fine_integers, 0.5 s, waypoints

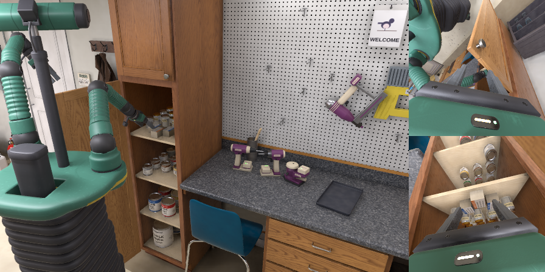R 718 -123 1271, 66 -21 -72, 30 95 0, 84. L 427 267 1634, 14 -53 -83, 97 24 1, 57. Base. Camera -1032 -892 1989, 90 20 -39, 21 -98 -2
71781,-12341,127133,3625,23493,-1524,8414,42678,26733,163401,16279,20721,-4736,5745,0,0,0

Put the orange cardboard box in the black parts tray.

73181,-11182,126497,3732,23167,-1592,8114,42676,26221,163568,15472,20985,-4792,5745,7,18,4
